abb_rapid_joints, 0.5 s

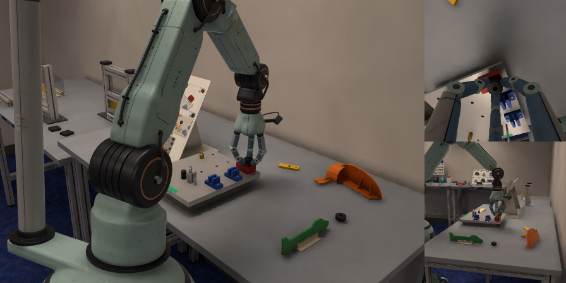R joints 7 21 105 1 45 160, 455 -61 86, -1 -1 -100, -98 -22 1, 21, tips 0 -19 145, 16 10 146, -15 9 145. Torso joints 255. Base. Camera -623 -450 612, 84 39 -38, 43 -90 1
MoveAbsJ [7.2,21.0,105.1,0.9,45.4,159.5], vmax, fine, tool0;
g_MoveTo 21.4;
Set_thumb [0.0,-19.2,145.3];
Set_index [16.2,10.0,146.1];
Set_middle [-15.1,9.4,144.7];
Set_torso [255.0];
Set_base [0.0,0.0,0.0];

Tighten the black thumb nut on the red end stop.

MoveAbsJ [7.1,20.9,104.9,0.8,45.5,159.3], vmax, fine, tool0;
g_MoveTo 29.0;
Set_thumb [0.0,-23.4,145.4];
Set_index [19.6,12.4,146.3];
Set_middle [-17.6,10.5,144.7];
